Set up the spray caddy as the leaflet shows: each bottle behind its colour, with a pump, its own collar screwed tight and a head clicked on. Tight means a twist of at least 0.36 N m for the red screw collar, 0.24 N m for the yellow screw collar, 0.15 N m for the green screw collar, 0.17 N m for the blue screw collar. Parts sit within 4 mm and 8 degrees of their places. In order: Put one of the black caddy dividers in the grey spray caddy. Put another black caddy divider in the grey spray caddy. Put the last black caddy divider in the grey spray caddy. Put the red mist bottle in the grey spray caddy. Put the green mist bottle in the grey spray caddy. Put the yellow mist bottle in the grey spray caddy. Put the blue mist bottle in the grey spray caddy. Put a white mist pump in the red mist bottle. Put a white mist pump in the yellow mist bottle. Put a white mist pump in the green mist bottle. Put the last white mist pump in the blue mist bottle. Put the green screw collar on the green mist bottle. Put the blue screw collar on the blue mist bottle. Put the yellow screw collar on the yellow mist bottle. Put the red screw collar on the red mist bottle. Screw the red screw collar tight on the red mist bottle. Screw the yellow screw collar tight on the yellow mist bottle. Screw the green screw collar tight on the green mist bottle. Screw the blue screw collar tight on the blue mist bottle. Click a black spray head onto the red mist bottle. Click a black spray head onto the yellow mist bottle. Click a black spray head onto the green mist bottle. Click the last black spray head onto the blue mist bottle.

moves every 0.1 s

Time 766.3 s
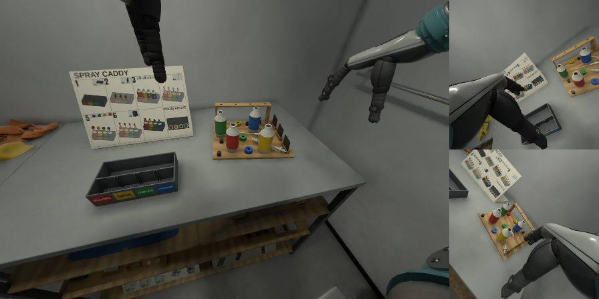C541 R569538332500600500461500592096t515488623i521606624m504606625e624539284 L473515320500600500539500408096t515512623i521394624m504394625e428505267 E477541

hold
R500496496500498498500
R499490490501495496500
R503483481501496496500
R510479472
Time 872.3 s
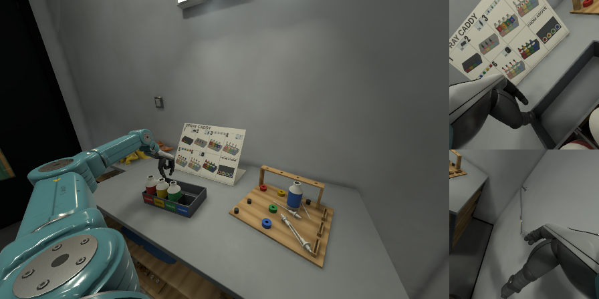C521 R601535173500600500582500557096t515488623i521606624m504606625e576545116 L431592414496600492450491414009t515471624i515435626m507457572e408548329 E555521

L500477500m500499502
L500490500
L500498500
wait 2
Lt500501500i500498500m499500501
Lt500510501i500488502m499499510
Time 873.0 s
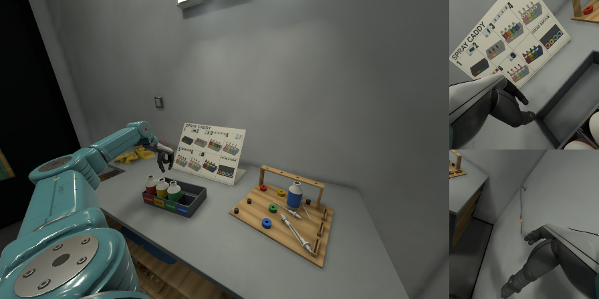C521 R601535173500600500582500557096t515488623i521606624m504606625e576545116 L431586414495600492450491414009t515471625i516435626m507456574e409547329 E555521

Lt500525502i501474502m498487534
Lt500535499i504466499m498459547
Lt500533497i508471497m499446540
Lm502451518
Lm502471503
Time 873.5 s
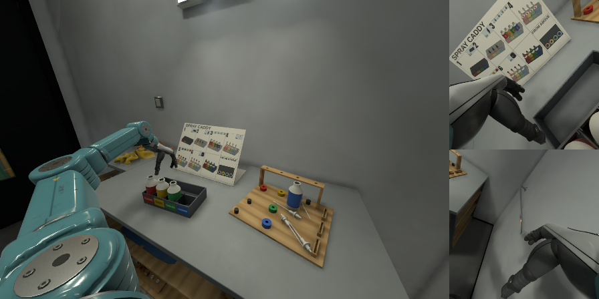C521 R601535173500600500582500557096t515488623i521606624m504606625e576545116 L431586414495600492450491414085t515507625i521398625m504414625e409548329 E555521

Lm502487499
hold
hold
L513499496501500500500t500495501i500508501m500506500
L528497492t500489501i500513501m500512500
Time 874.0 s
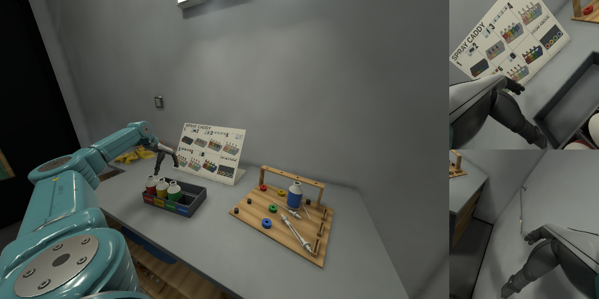C521 R601535173500600500582500557096t515488623i521606624m504606625e576545116 L433586414495600492450491414096t515511623i523397625m507395625e408547329 E555521

L541495489t500487501i500513500m500512500
L549495487501501499500t500487500i500511500m500512500
L553495486t500488500i500511500m500512500e504502504
L553494485t500487500i500512500m500512500
L553494485500501499500t500487500i500511500m500512500
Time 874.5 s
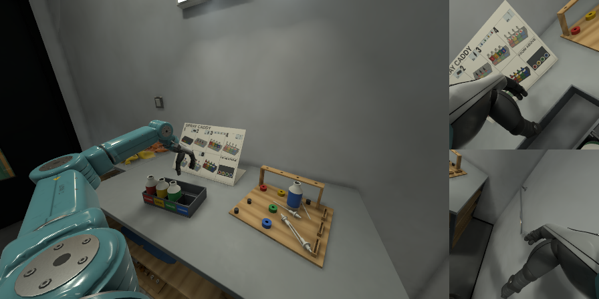C521 R601535173500600500582500557096t515488623i521606624m504606625e576545116 L456583408496600494449493414064t515494624i523415626m506413625e410547330 E555521

L552495485501501499500t500499500i501500500m500501500
L552495486t500493500i500502500m500503500
L553495486t499500500i500503500m500502500
L553494485501500499500t500496500i500505500m500505500
L553494485501501499500t500496500i500504500m500505500
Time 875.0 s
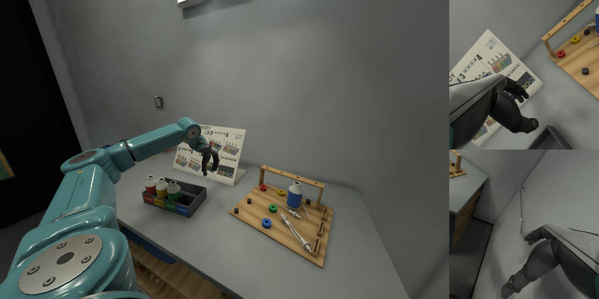C521 R601535173500600500582500557096t515488623i521606624m504606625e576544116 L487580399497600496448495415046t515484624i524424626m506422625e419547338 E555521

L552495485t501492499i500503499m500503499
L553495486501501499500t501482497i499508499m500508498
L553495486t500499500i500501500m500501500
L552494485t500504501i500498501e536499515
L552494485501501499500e538496513
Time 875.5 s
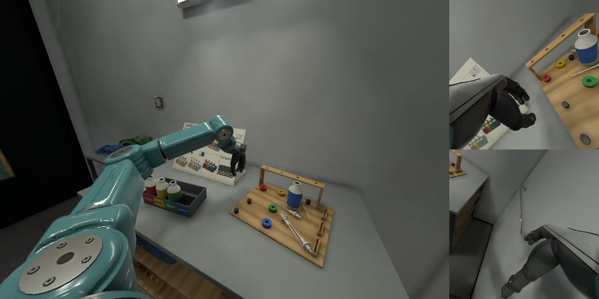C521 R601535173500600500582500557096t515488623i521606624m504606625e576545116 L516577391498600497447496415034t515476624i523428625m506427625e437547347 E555521

L552494486
L553495486t500502500
L553495485501500499500
L552494485
L552494485501501499500
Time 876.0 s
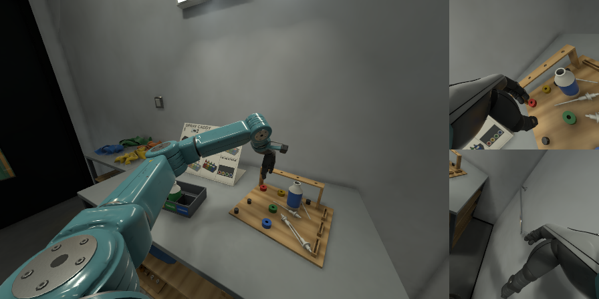C521 R601535173500600500582500557096t515488623i521606624m504606625e576545116 L544574383499600498447498415040t515481624i523426626m506426625e462546351 E555521

L553495486501501499500
L550495486502501500500e546492493
L541496488e538492492
L530496491501500499500e527495492
L516499496
